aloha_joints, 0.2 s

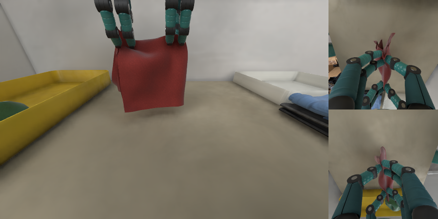R joints 118 46 -67 104 100 -97 -94, 446 -21 176, 1 0 -100, -100 -1 -1, 0, tips 0 -11 146, 12 4 146, -12 7 146. L joints 112 53 -61 112 99 -100 -92, 436 73 170, 1 -1 -100, 100 5 1, 1, tips 0 12 144, 12 -10 145, -12 -3 146. Torso joints 388. Base. Head 0 29. Camera 187 0 159, 88 0 -48, 0 -100 0
[1.950, 0.929, -1.060, 1.957, 1.734, -1.753, -1.606, 0.01, 0.000, 0.012, 0.144, 0.012, -0.010, 0.145, -0.012, -0.003, 0.146, 2.068, 0.798, -1.168, 1.818, 1.753, -1.699, -1.648, 0.00, 0.000, -0.011, 0.146, 0.012, 0.004, 0.146, -0.012, 0.007, 0.146, 0.388, 0.000, 0.000, 0.000, 0.002, 0.500]

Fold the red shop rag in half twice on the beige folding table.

[1.963, 0.925, -1.042, 2.028, 1.768, -1.759, -1.548, 0.00, 0.000, -0.008, 0.133, 0.012, 0.002, 0.139, -0.012, 0.014, 0.138, 2.098, 0.837, -1.174, 1.918, 1.802, -1.681, -1.550, 0.00, 0.000, 0.001, 0.140, 0.012, -0.006, 0.142, -0.012, -0.001, 0.143, 0.383, 0.000, 0.000, 0.000, 0.002, 0.501]
